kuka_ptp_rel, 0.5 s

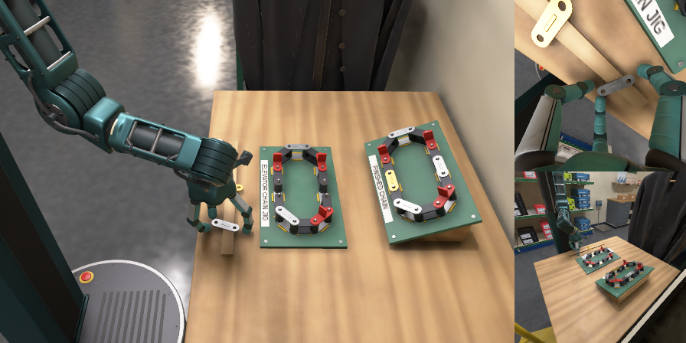R joints 24 12 75 34 -109 60, 397 -80 16, -1 0 -100, 19 -98 0, 56, tips 0 -19 153, 60 34 153, -17 10 152. Torso joints 839. Base. Camera 453 -681 752, 4 71 -70, 100 -5 1

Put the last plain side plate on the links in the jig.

PTP_REL {A1 0.63, A2 -0.73, A3 1.56, A4 1.05, A5 1.19, A6 2.14}
GRIP(55.3)
SET_index({index_x -0.9, index_y -1.7, index_z -0.1})
